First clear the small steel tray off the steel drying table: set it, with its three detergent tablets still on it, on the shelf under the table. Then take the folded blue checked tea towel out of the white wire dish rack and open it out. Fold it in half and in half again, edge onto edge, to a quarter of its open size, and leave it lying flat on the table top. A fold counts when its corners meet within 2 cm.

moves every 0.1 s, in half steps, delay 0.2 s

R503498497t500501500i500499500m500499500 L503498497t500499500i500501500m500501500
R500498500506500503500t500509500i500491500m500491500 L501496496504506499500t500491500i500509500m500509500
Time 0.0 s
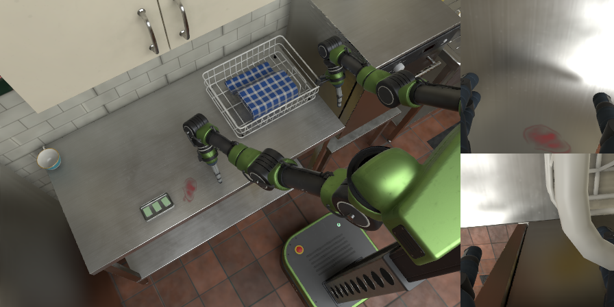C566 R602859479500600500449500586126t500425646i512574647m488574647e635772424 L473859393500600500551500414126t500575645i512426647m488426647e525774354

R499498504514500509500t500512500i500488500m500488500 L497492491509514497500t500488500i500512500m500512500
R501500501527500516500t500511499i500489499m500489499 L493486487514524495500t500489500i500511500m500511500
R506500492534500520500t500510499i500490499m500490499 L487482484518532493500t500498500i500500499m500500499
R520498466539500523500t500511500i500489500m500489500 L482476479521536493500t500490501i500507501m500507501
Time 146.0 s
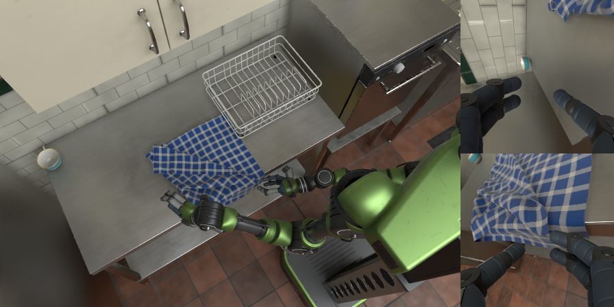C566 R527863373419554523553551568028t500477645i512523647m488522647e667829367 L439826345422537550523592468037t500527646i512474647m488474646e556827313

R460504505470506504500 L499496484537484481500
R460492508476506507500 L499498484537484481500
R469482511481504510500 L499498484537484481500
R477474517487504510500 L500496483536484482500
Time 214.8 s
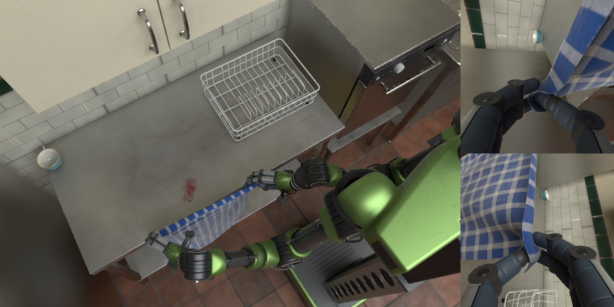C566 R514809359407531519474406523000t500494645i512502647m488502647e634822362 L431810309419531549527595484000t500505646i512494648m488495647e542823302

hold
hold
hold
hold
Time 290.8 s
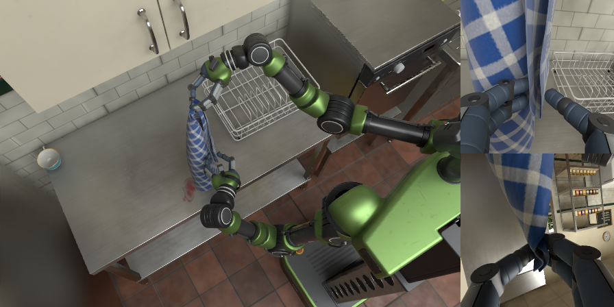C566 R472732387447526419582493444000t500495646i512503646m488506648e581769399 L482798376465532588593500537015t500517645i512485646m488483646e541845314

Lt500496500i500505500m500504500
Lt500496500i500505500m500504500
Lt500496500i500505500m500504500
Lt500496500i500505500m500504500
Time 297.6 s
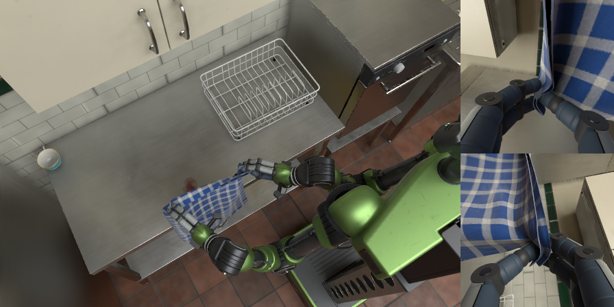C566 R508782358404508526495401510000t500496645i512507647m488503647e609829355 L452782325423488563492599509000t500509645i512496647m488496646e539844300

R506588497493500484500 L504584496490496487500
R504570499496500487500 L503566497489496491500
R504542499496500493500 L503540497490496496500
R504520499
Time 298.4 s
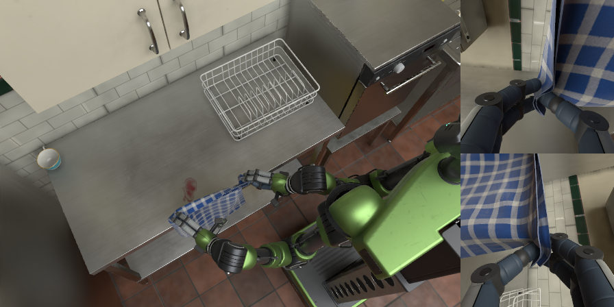C566 R509803358406521526483403516000t500496645i512507647m488503647e618836357 L452802324420502560501600499000t500509645i512496647m488496646e551849305

hold
hold
hold
hold
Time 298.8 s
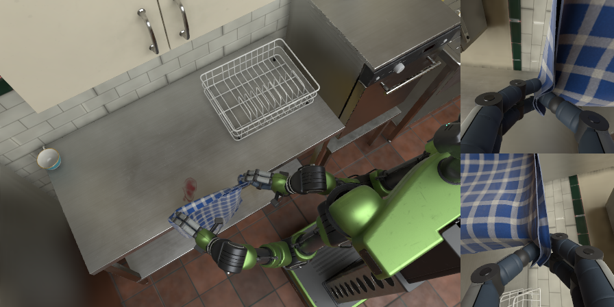C566 R509803358406521526483403516000t500496645i512507647m488503647e618836357 L452803324420502560501600499000t500509645i512496647m488496646e551849305

hold
hold
hold
hold
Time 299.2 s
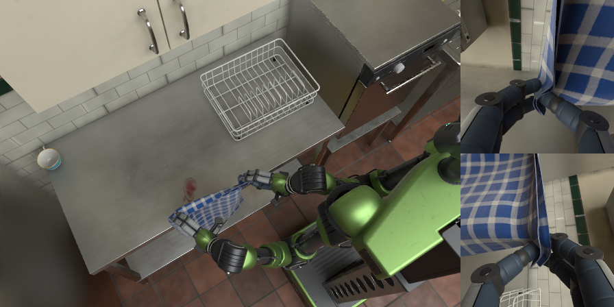C566 R509803358406521526483403516000t500496645i512507647m488503647e618836357 L452803324420502560501600499000t500509645i512496647m488496646e552849305

hold
hold
hold
hold
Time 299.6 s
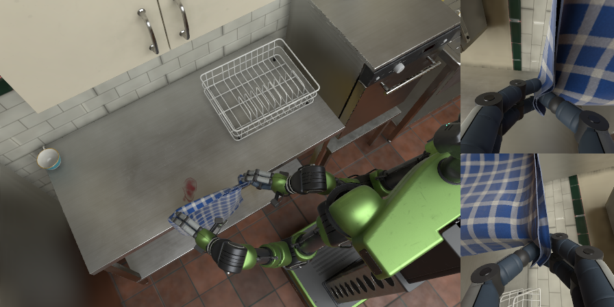C566 R509803358406521526483403516000t500496645i512507647m488503647e618836357 L452803324420502560501600499000t500509645i512496647m488496646e551849305

hold
hold
hold
hold
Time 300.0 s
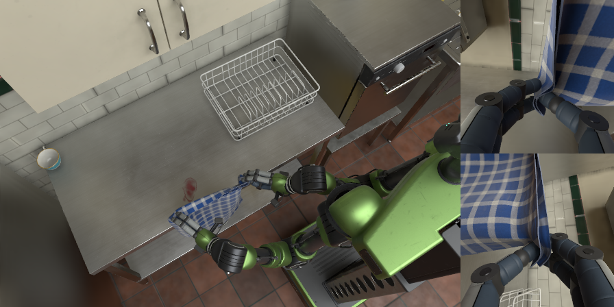C566 R509803358406521526483403516000t500496645i512507647m488503647e618836357 L452803324420502560501600499000t500509645i512496647m488496646e551849305

hold
hold
hold
hold
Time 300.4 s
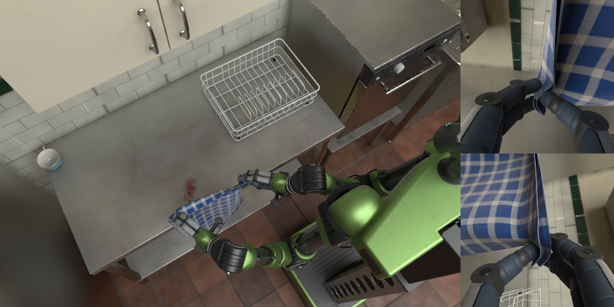C566 R509803358406521526483403516000t500496645i512507647m488503647e618836357 L452803324420502560501600499000t500509645i512496647m488496646e551849305

hold
hold
hold
R488508522499508499500 L488508522497502497500
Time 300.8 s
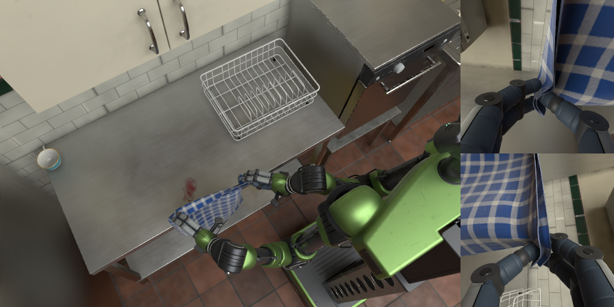C566 R509803358406521526483403516000t500496645i512507647m488503647e618836357 L452803324420502560501600499000t500509645i512496647m488496646e551849305

R474520545499514496500 L474518545494502494500
R458530569497518494500 L460528570494504491500
R452534580497518494500 L452534580494506489500
R451536584497520494500 L449536586493506487500
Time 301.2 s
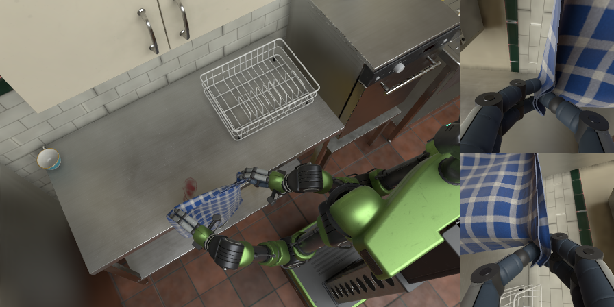C566 R506805362407522530482403517000t500496645i512507647m488503647e617835358 L449804328421504561503600497000t500509645i512496647m488496646e550848306

R451536584497522494500 L449536586493504487500
R452536583496520493500 L451536584492504489500
R451534584496518493500 L451532584492502489500
R451528587496514493500 L451528587490504490500
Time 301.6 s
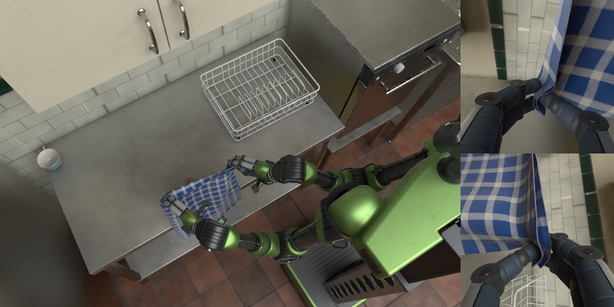C566 R497811376412526541481404521000t500496645i512507647m488503647e612832362 L440811343423512563510599493000t500509645i512496647m488496646e544847309

R449522586497512494500 L451520587492502491500
R452514583497510494500 L452512583493504493500
R455506577496510496500 L455504577493502493500
R459498573 L457498573493502493500
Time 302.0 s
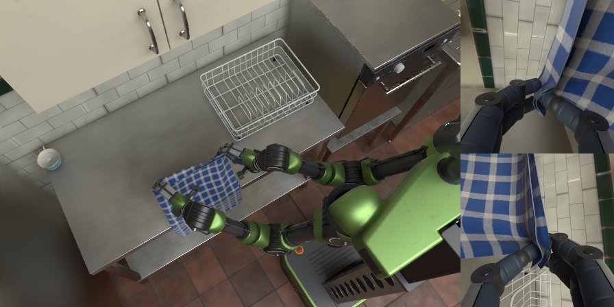C566 R488816391417531547479405524000t500496645i512507647m488502646e606827367 L431816358426520564516598488000t500509645i512496647m488496646e537844315

R460494570 L458492572493502493500
R461490572499502499500 L460488570494502494500
R459486573497502497500 L461486572494504494500
R460484570496502496500 L461486572494504494500
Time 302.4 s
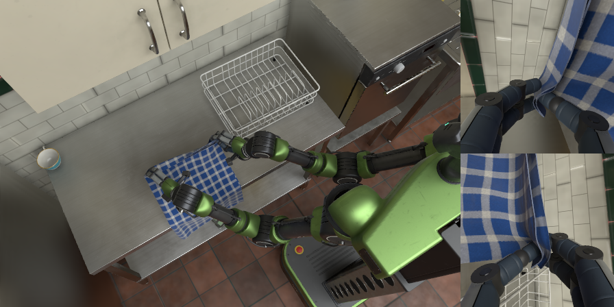C566 R480817404420533550478406527000t500496645i512507647m488502646e599821373 L423817370427526564520597484000t500508645i512496647m488496646e528839321

R460484570 L458484572496504493500
R460486570497498497500 L458484572496504493500
R461486572 L460484570496504493500
R462484573497496500500 L460484570497504494500
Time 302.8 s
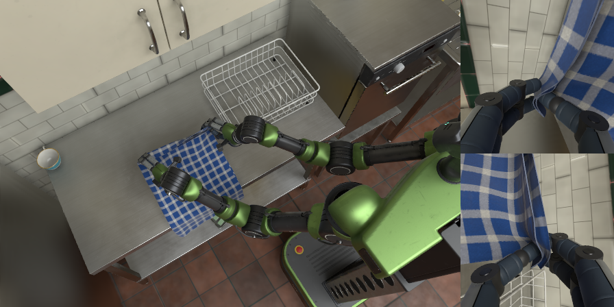C566 R473815416421536550476407529000t500496645i512507647m488502646e593812379 L416815383430530565523595481000t500508645i512496647m488496646e519832328

R462484570 L461484569497504494500
R464486566496496501500 L462484565497504494500
R470488555496494501500 L470486555496504493500
R483490537 L481490535
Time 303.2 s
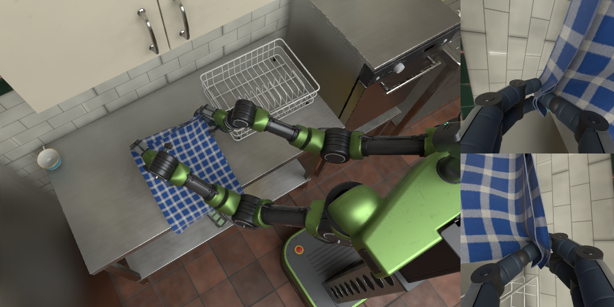C566 R465813429420537548475408529000t500496645i512507647m488502646e587801386 L408813395433534566526594478000t500508645i512496647m488496646e511823335

L494492517
hold
R504496499500500500500
hold
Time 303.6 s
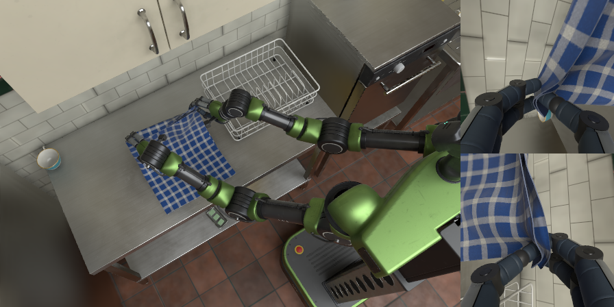C566 R461812435419537545475408530000t500496645i512507647m488502646e584792391 L405812401435537566529593476000t500508645i512496647m488496646e506817339

hold
hold
hold
hold
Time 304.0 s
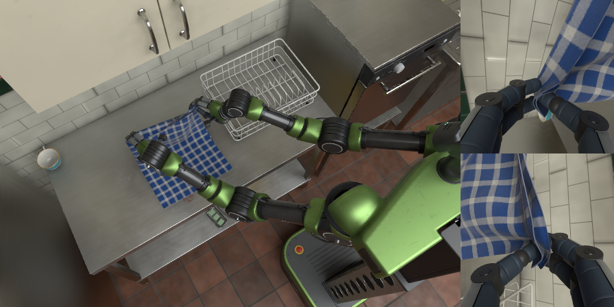C566 R461812435419537545475408530000t500496645i512507647m488502646e584791391 L405812401435537566529593476000t500508645i512496647m488496646e506816339

hold
hold
hold
hold
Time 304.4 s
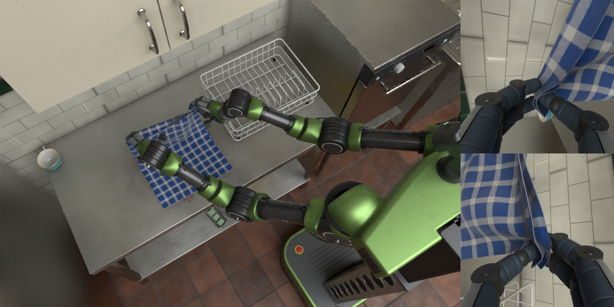C566 R461812435419537545475408530000t500496645i512507647m488502646e584791391 L405812401435537566529593476000t500508645i512496647m488496646e506816339

hold
R509514492497506500500 L509512486494502500500
R514528483494510497500 L516528470490506498500
R520542475492514494500 L522542459484508496500
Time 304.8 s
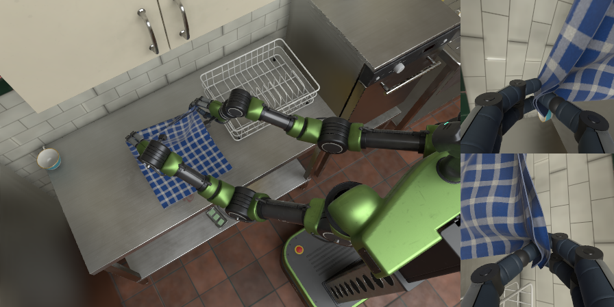C566 R461812435419537545475408530000t500496645i512507647m488502646e584791391 L405812401435537566529593476000t500508645i512496647m488496646e506817339

R522542471489514491500 L525544456484508496500
R523542466487514490500 L526542458484508496500
R526542464486516489500 L526542458484510496500
R527544459485516487500 L529540458484510496500
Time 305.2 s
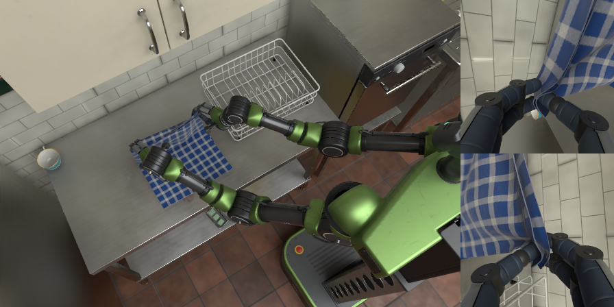C566 R464819431424542549474411537000t500496645i512507647m488502646e585794389 L408819395438544565530590467000t500508645i512496647m488496646e508819337

R530544457486516486500 L530544457483510494500
R530546454485514487500 L530548454483508494500
R532548452485512487500 L532548452484508496500
R533548454483512488500 L532550452486508497500
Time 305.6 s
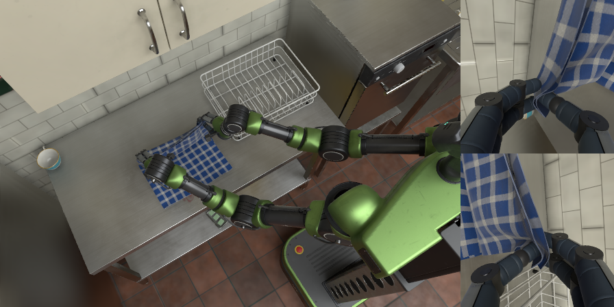C566 R468827425432552552471416546000t500496645i512507648m488502646e585796386 L412827388443552564530585458000t500508645i512496647m488496646e510823334

R533548454485512490500 L532548452487510498500
R530544457485512493500 L530546457487508498500
R526540461487510493500 L527540459487508498500
R519528473489508494500 L519526473
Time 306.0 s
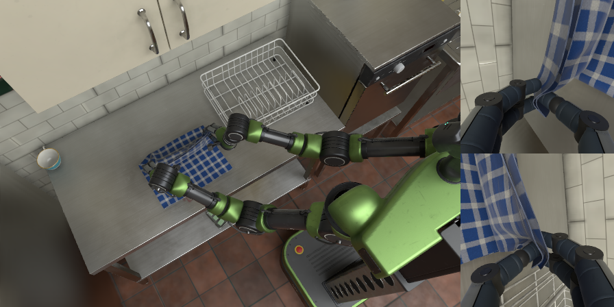C566 R473836417440561551469423556000t500496645i512507648m488502647e586799383 L417836380448558563529581449000t500508645i512496647m488496646e514828330

R511512486494504497500 L511512486
hold
hold
hold
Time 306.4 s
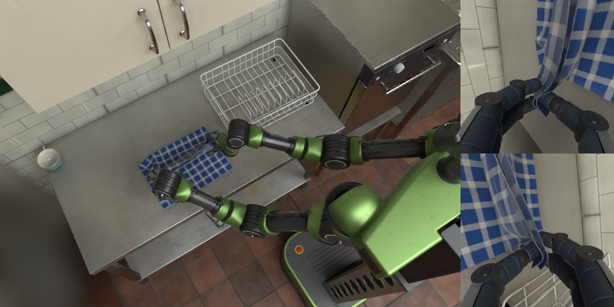C566 R476841412444566550470427561000t500496645i512507648m488503647e587802381 L420840375450561561528578445000t500508645i512496647m488496646e517831328

R504498499
hold
hold
R509504492499500499500 L507504493
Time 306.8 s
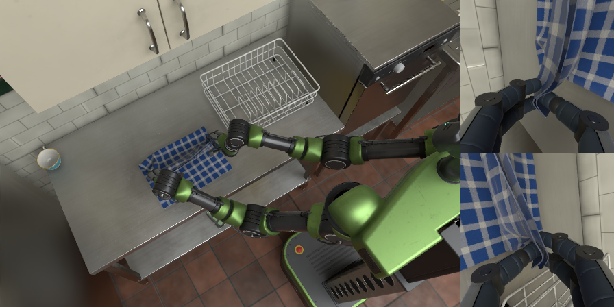C566 R476841413444566550469427561000t500496645i512507648m488503647e587802381 L420840375450561561528578445000t500508645i512496647m488496646e517831328

R516516482496502499500 L513516482496502499500
R522528471494504497500 L519528471
R526532466493506496500 L523532464493502498500
R526532464493506496500 L524534465493500498500
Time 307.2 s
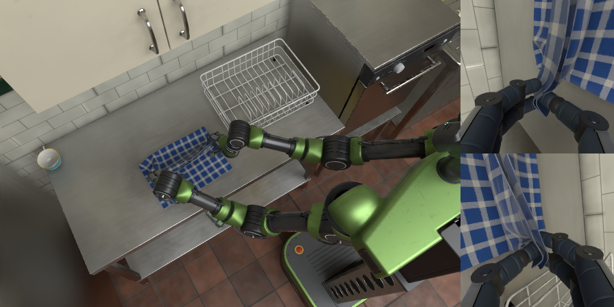C566 R477842411445567550469428562000t500496645i512507648m488503647e587803380 L421842374450562561528578444000t500508645i512496647m488496646e518831328

R526534466493504496500 L523534466493500498500
R523534469496504496500 L520532472493500498500
R520532475496502496500 L519532473493500498500
R519530476496502496500 L517530478493500498500
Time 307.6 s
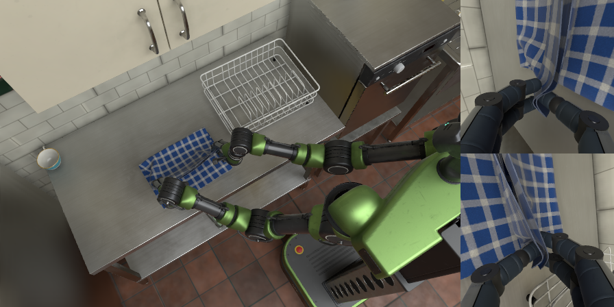C566 R481848405448570549469431566000t500496645i512507648m488503647e590807378 L424848368451565559529575441000t500508645i512496647m488496646e522835325

R516528479496502496500 L516530479494500497500
R516530479496502496500 L516530479494500497500
R516530479496502496500 L514528480493498496500
R517530480496502496500 L514528480492498497500
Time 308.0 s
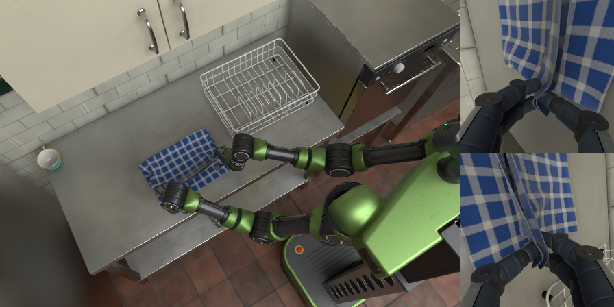C566 R483854401450573548468434568000t500496645i512507648m488503647e591810376 L427854364452568556530573438000t500508645i512496647m488496646e525837324

R517530480496502496500 L514528480
R513522485 L513522485496500499500
R510514490 L509512489497500500500
R506504494
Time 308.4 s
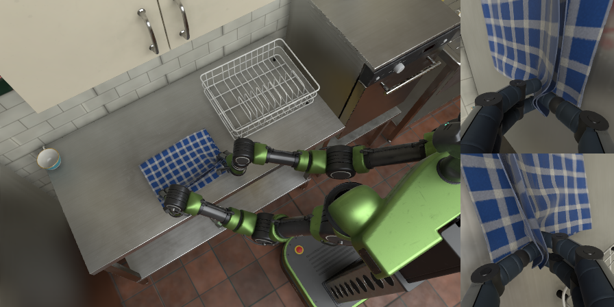C566 R485860398453575547467436569000t500496645i512507648m488503647e592812375 L429859361453571553531570435000t500508645i512496647m488496646e528839323

hold
hold
hold
hold
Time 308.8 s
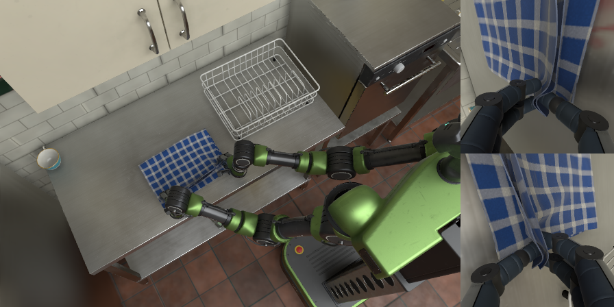C566 R486861397453575546467436570000t500496645i512507648m488503647e593812375 L429861360453571552531569435000t500508645i512496647m488496646e529839322

hold
R503496500
hold
hold
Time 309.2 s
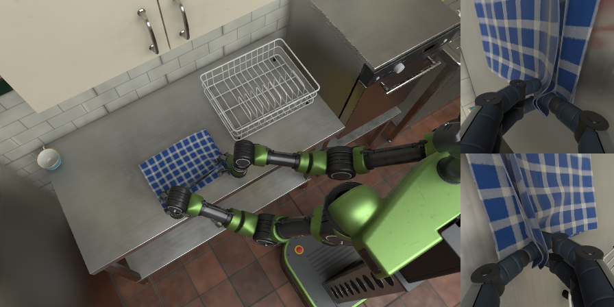C566 R486861397453575546467436570000t500496645i512507648m488503647e593812375 L429861360453571552531569435000t500508645i512496647m488496646e529839322

R503498500
hold
hold
hold
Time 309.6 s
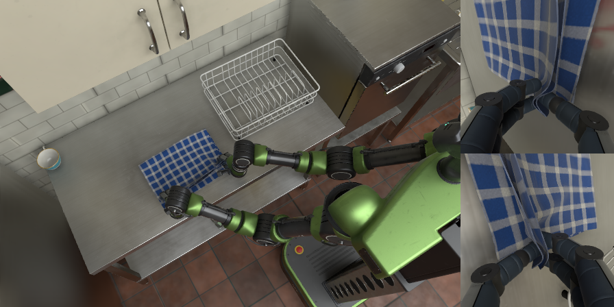C566 R486861397453575546467436570000t500496645i512507648m488503647e592812375 L429861360453571552531569435000t500508645i512496647m488496646e529839322

R493478515507496504500 L493478515504498501500
R483458534513494510500 L483456534511496503500
R471436551518492513500 L471436551517494506500
R468428559520492514500 L465426559520494506500
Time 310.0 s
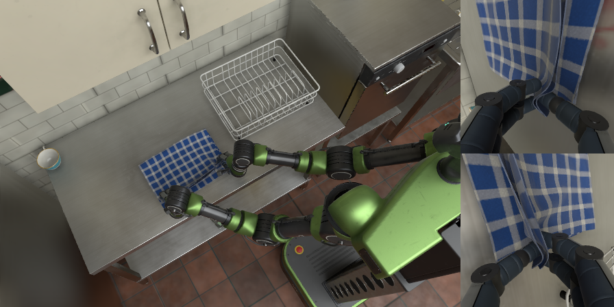C566 R485859398452574547467435568000t500496645i512507648m488503647e592812375 L429859361452570553532570436000t500508645i512496647m488496646e528839322

R465420562521490513500 L464422563520494506500
R465420565521488513500 L465418565521494507500
R465420565521488513500 L464418563521494507500
R465420565522490514500 L464420563521494507500
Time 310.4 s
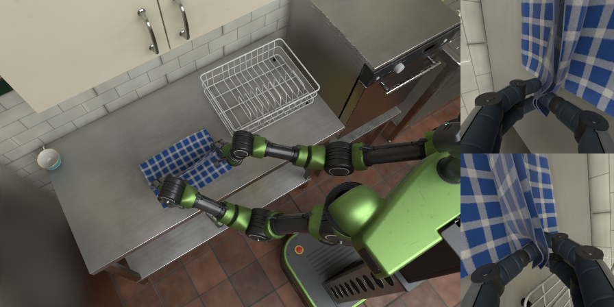C566 R479847408444564552468425558000t500496645i512507648m488503647e591809377 L422847371448563558532577445000t500508645i512496647m488496646e522835326

R467420563522490514500 L464420563521494507500
R465420562522490514500 L465420565521496510500
R467420563521492516500 L464420563520496512500
R467424563521492516500 L465420562518498510500
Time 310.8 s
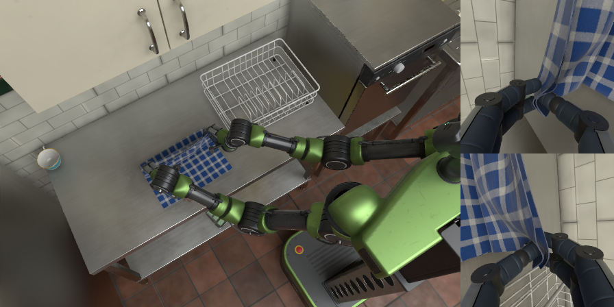C566 R472834419436553555471416546000t500496645i512507648m488503647e588804381 L416834382444553563530585456000t500508645i512496647m488496646e516829330

R472438552520492514500 L471436551515498507500
R478454541518494510500 L478452541513498504500
R483472537517494512500 L480472537511496503500
R481482538515494513500 L478480538511496503500
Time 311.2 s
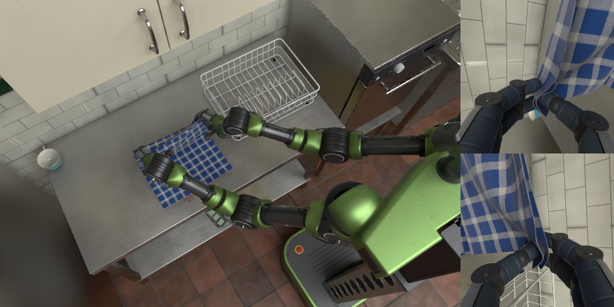C566 R466822430429540558476409535000t500496645i512507647m488503647e585798385 L409822393440544567526590465000t500508645i512496647m488496646e510823334

R480494542514494517500 L477494542508498503500
R478502541512496519500 L478502541507498504500
R488512525508500514500 L488510525
R501518504507504507500 L501516504501500501500
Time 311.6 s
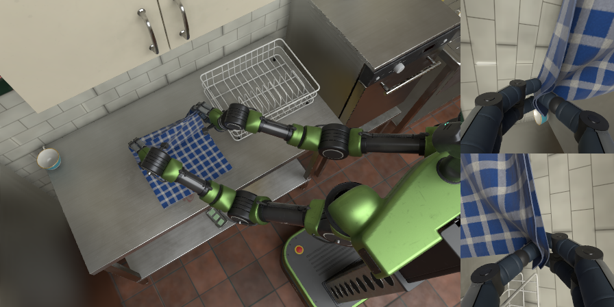C566 R461819436424530558483405526000t500496645i512507647m488503647e585795387 L405819399439539569525592471000t500508645i512496647m488496646e508819337

R514520480504510501500 L514518480499504499500
R524520465501514496500 L524520465496504496500
R527518459500518497500 L527520456496504496500
R529522458499518496500 L530520457496502496500
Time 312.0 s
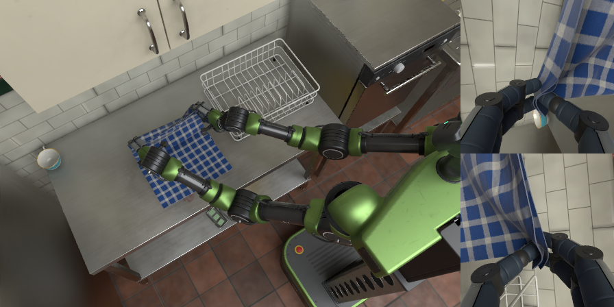C566 R461823438425524561487403523000t500496645i512507647m488503647e585796387 L405822400439538569525592471000t500508645i512496647m488496646e508819337

R529522458499518499500 L530522459
R529522461499518499500 L530522459496500496500
R529522461500518500500 L529522461
R526518464501518501500 L526518464497500497500
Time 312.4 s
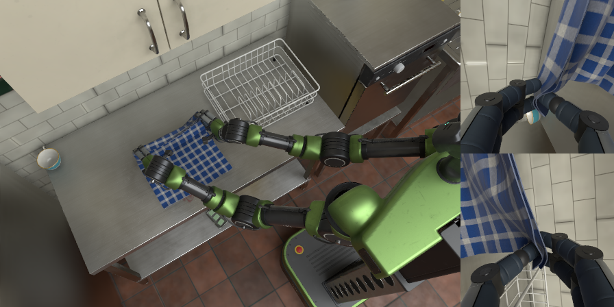C566 R465827431432526568487404525000t500496645i512507647m488503646e586800382 L409826393441541569527591469000t500508645i512496647m488496646e511824334

R519514473 L520512475
L511504486497500500500
hold
hold
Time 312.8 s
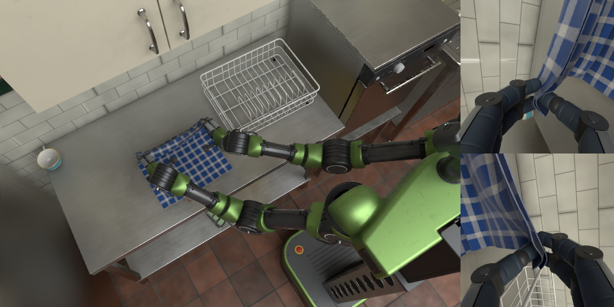C566 R469830425438526574490404525000t500496645i512507647m488503646e587804377 L413830388441543568528590467000t500508645i512496647m488496646e514828331

L503498500500500500500
R504496499
hold
hold
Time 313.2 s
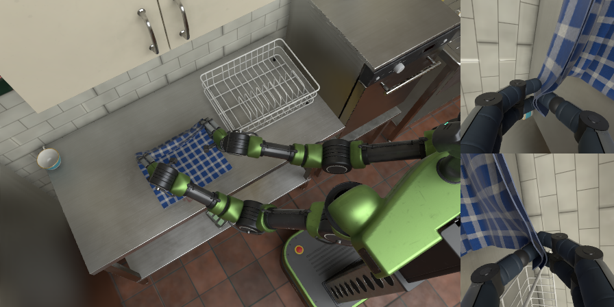C566 R469830426439526574490404525000t500496645i512507647m488503646e587804377 L413830388441544568528590466000t500508645i512496647m488496646e515828331

hold
hold
hold
R497474508500496503500 L496474510503500503500
